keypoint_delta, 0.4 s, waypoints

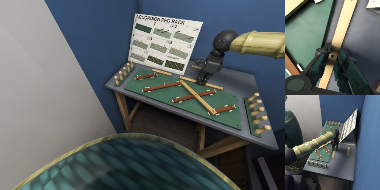R 354 426 460, 0 100 0, 42 0 91, 19. Base. Camera 435, 0 77 64, 100 0 0

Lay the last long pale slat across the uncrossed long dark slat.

R471447497507501520493501483 B500500500
